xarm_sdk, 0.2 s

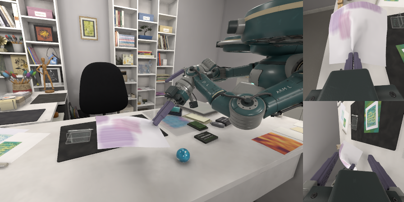R 462 83 220, 64 61 -46, -38 -27 -88, 80. L 470 289 143, 45 60 -66, 74 -67 -11, 2. Camera 332 750 348, 31 -91 -27, -94 -33 3
right.set_servo_cartesian([462.5, 82.8, 219.6, -117.7, 3.7, -48.1])
right.set_gripper_position(850)
left.set_servo_cartesian([470.0, 288.8, 142.6, -170.9, -48.0, 41.2])
left.set_gripper_position(17)

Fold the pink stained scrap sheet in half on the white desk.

right.set_servo_cartesian([462.5, 83.0, 219.5, -117.7, 3.8, -48.1])
left.set_servo_cartesian([470.3, 277.7, 156.8, -163.0, -51.3, 26.8])
left.set_gripper_position(0)
